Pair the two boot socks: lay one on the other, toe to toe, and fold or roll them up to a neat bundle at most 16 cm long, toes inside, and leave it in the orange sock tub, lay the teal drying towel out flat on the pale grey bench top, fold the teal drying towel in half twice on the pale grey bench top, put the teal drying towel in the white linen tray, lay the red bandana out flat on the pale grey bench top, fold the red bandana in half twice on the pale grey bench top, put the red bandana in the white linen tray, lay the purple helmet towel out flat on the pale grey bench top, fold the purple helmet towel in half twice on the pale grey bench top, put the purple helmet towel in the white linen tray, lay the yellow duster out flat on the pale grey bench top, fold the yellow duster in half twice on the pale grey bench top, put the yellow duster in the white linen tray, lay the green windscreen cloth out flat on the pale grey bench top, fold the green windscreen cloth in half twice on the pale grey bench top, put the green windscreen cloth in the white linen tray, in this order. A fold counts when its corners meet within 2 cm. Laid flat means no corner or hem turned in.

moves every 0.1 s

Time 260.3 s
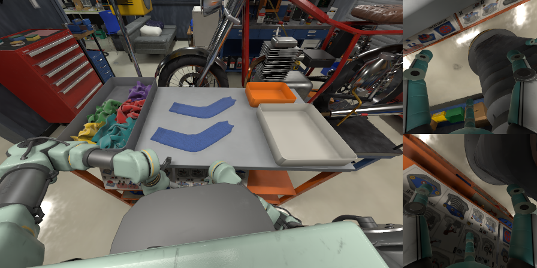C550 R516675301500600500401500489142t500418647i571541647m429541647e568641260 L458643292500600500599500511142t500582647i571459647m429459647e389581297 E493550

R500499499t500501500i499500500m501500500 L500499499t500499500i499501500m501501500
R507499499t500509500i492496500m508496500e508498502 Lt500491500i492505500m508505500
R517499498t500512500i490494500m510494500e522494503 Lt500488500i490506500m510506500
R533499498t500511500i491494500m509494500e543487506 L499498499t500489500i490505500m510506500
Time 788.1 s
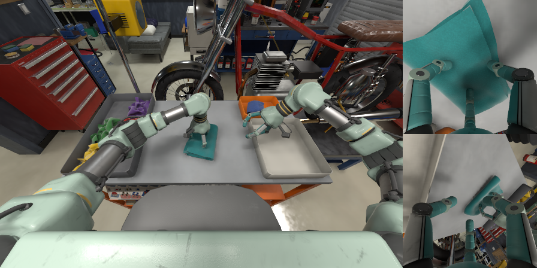C552 R553621346444583499417444500056t500464646i531518647m468518646e621580286 L496646355500600500402500518074t500545647i539478646m461478646e436591317 E500552

L498500497500475500500
L498500497500475500500
L498499497500474499500m499500501
L499499497500474499500
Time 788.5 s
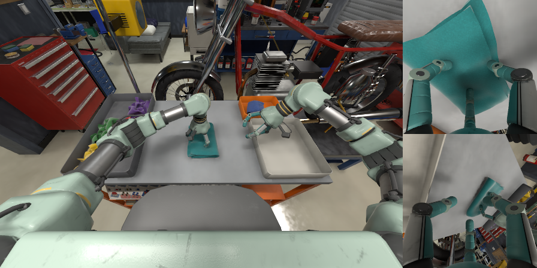C552 R553621346444583500417444500056t500464646i531518647m468518646e621580286 L496646355500600500401500490074t500545647i539477646m461478646e435590318 E500552

L498499497500475500500t500500499m499500501
L498500497500475500500
L498500497500475500500e501501500
L499500497500474500500m499500500
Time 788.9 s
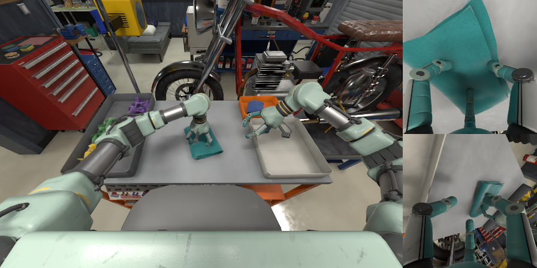C552 R553621346444583499417444500056t500464646i531518647m468518646e621580286 L496646354500600501407500463074t500545646i539477646m461478647e434589318 E500552

L499499497500475500500
L499499497500475500500
L499499497500475500500
L498500497500474500500
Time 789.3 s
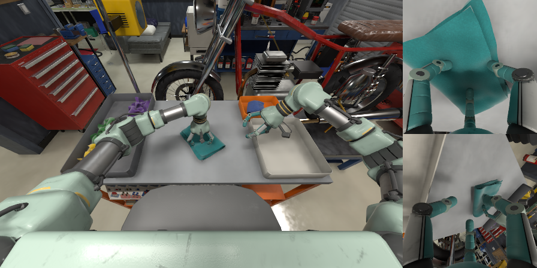C552 R553621346444583499417444500056t500464646i531518647m468518646e621580286 L496646353500600501421500439074t500545646i539477647m461478647e434588318 E500552

L498500497500475500500
L498500497500475500500
L498500497500475500500
L498500497500475500500
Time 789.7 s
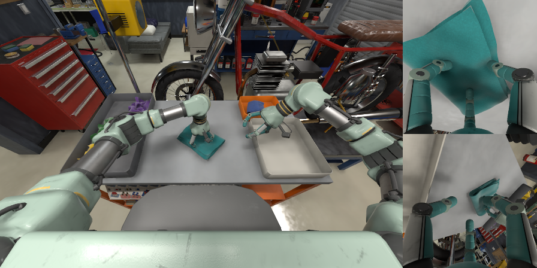C552 R553621346444583500417444500056t500464646i531518647m468518646e621580286 L495646353499600501441500420074t500545646i539477647m461478647e433587319 E500552

L498499497500475500500
L498499497500475499500t500501501
L498500497500475499500e500501500
L498500497500475500500e501501499
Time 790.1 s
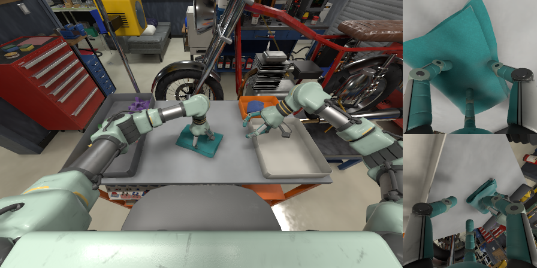C552 R553621346444583500417444500056t500464646i531518647m468518646e621580286 L495646352500600500465500406074t500545647i539477647m461478647e432586319 E500552

L498500497500475500500
L499499496500475500500
L499500496500475500500t500501500
L498500497500479500500i501500501
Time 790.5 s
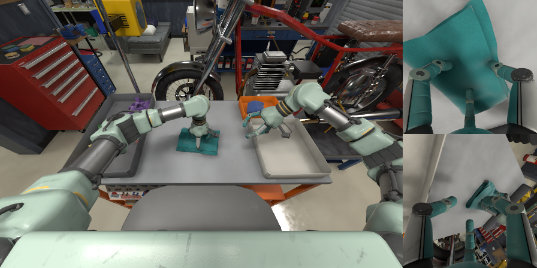C552 R553621346444583500417444500056t500464646i531518647m468518646e621580286 L495646351500600500492500400074t500545647i539477647m461478647e432586319 E500552

L498500498500484500500
L498500498500490500500
Li500499500
Lt500500499
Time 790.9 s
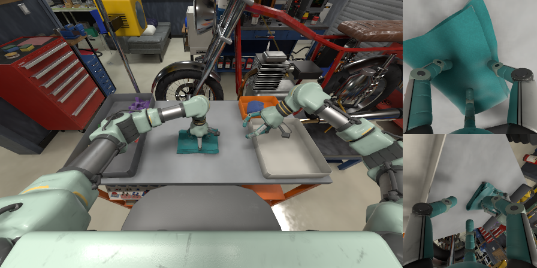C552 R553621346444583499417444500056t500464646i531518647m468518646e621580286 L495646351500600500503500400074t500545647i539478647m461478647e432585320 E500552

hold
Lm498499500
hold
L498499499
R494503498 L498493499t500501501
R487509497 L497484499
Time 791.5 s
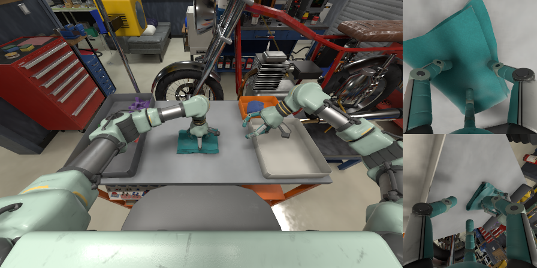C552 R553622346444583500417444500056t500464646i531518647m468518646e621580286 L494645351499600500503500400075t500545646i539477647m461477646e432585320 E500552

R479516495 L495473499501503499500
R473520494 L493466499501507497500m499500500
R473520493 L489464497502513495500t500499500m501501500
R474519492 L485466494502517494500
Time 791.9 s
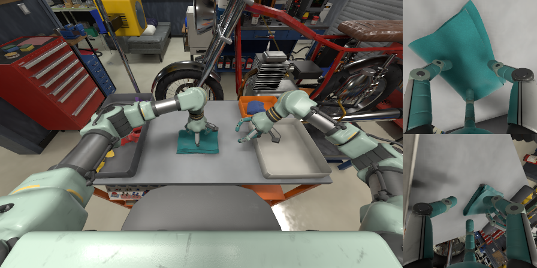C552 R546627345444583499417444500056t500464646i531518647m468518646e618584287 L493637351502600501497501400076t500546647i539477647m460477647e428579321 E500552

R479516493 L480470492503520494500e470496495
R481515492 L477472492503521493500
R483513493 L474476491503521493500
R485511494 L471478490502521493500
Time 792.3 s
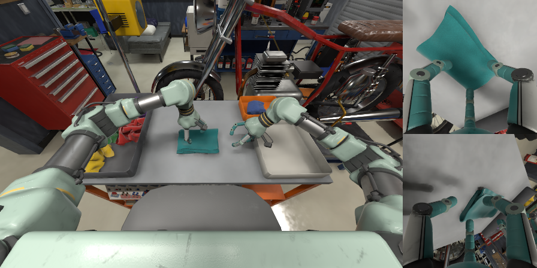C552 R539633343444583499417444500056t500464646i531518647m468518646e616588288 L486627349511599503472506404075t500545647i539477647m461477647e417578319 E500552

R487509495 L467481488502521493500
R488508495 L464484487502521493500
R490506495 L459487485503521493500
R492504496 L455491483503521493500e456511472
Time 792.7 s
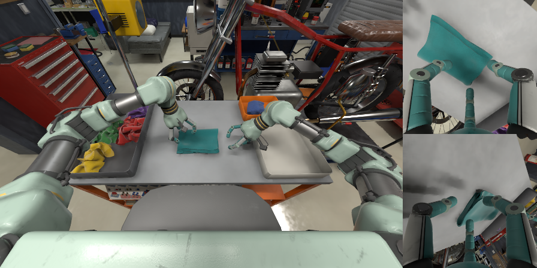C552 R536636341444583499417444500056t500464646i531518647m468518646e614591288 L474622345520598503451512414075t500545647i539477647m461478647e403578313 E500552

R495502497 L458494484502519494500
R497501497 L465496486502515495500
L478497491501510497500
L489498495
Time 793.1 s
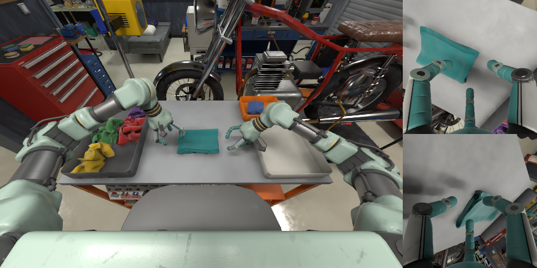C552 R535637341444583500417444500056t500464646i531518647m468518646e614591288 L464621341526597501438517423075t500545647i539477647m461478647e392581305 E500552

hold
L499499499500500500500
hold
hold
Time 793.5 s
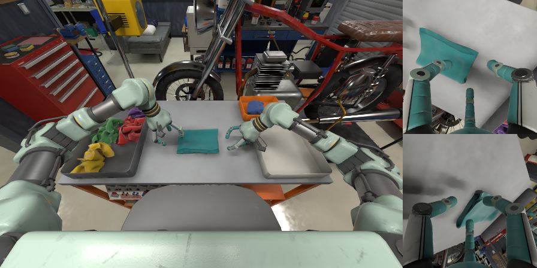C552 R535637341444583499417444500056t500464646i531518647m468518646e614591288 L464621341526597501438517424075t500545647i539477647m461478647e391581304 E500552

R494498501500500498500
R487498503500500495500
R478499506500500492500
R473499509500500489500
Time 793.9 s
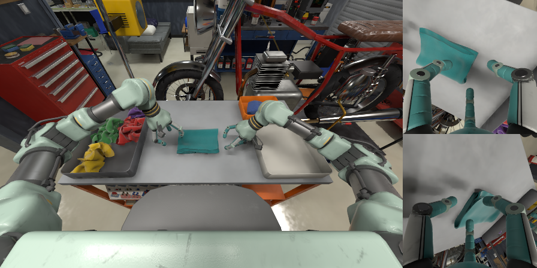C552 R531637342448586499414448500056t500464646i531518647m468518646e611591291 L464621341526597501438517424075t500545647i539477647m461478647e390581304 E500552

R469500510500500487500
R468501511501500486500
R467504509501500487500e460499531
R469508509501500489500
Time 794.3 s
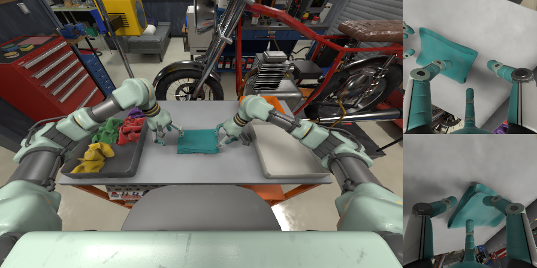C552 R521638346461592499408461500056t500464646i531518647m468518646e601589302 L464621341526597501438517424075t500545647i539477647m461478647e391581304 E500552

R474514507500500491500
R480519505500500493500
R488520502
R495517500
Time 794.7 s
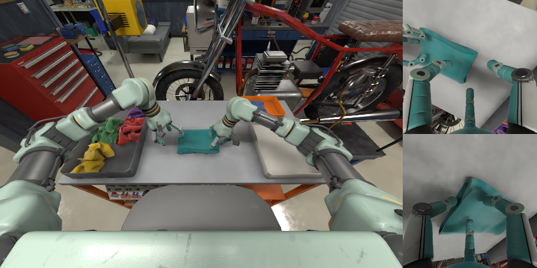C552 R515643348468595499405468500056t500464646i531518647m468518646e591591307 L464621341526597501438517424075t500545647i539477647m461478647e391581304 E500552

R499511499
hold
hold
hold
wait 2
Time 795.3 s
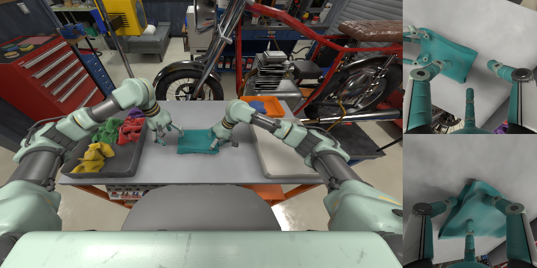C552 R515646348469595499405469500056t500464646i531518646m468518646e590593307 L464621341526597501438517424075t500545647i539477647m461478647e391581304 E500552

R501499499m501500500
Rm501500501
hold
R501499499t500499501
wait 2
Rt500506500i496498500m505497500
hold
Rt500506499i496497500m505497499
